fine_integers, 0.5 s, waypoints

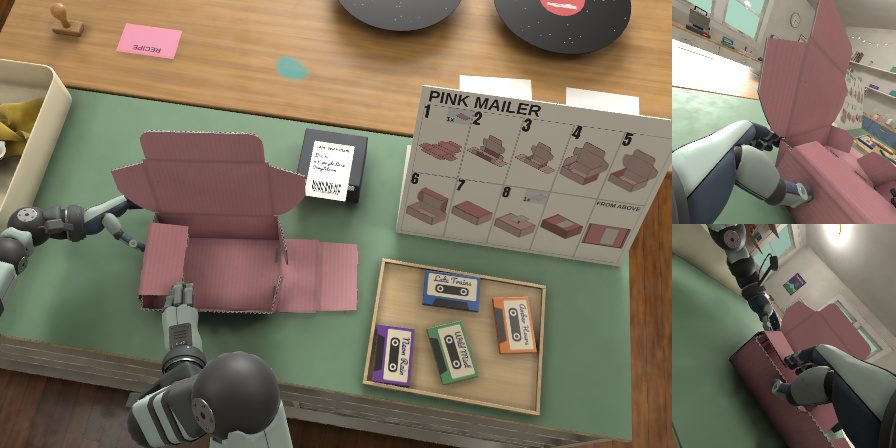R 482 -6 60, 41 8 -91, 89 18 42, 36, tips 16 41 102, 17 90 104, 4 90 105, -11 90 102. L 643 67 57, -41 -86 -29, -91 41 7, 70, tips 11 -4 105, 16 -87 105, 4 -86 107, -11 -90 102. Base. Camera 224 -263 1100, 38 0 -92, 1 -100 1
48203,-576,5951,17877,21883,4841,3609,1556,4109,10173,1716,8992,10388,354,8964,10496,-1092,8957,10233,64305,6674,5683,10919,-15937,7203,7015,1070,-388,10451,1633,-8737,10474,396,-8588,10727,-1055,-8987,10233,0,0,0

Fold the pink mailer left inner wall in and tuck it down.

49419,-139,6059,17894,21881,4831,3489,1602,4195,10080,1709,8896,10472,348,8973,10589,-1096,8970,10231,62700,6507,5735,10915,-15942,7199,6983,1045,-350,10440,1636,-8719,10479,401,-8617,10730,-1049,-8983,10236,-5,-4,-4
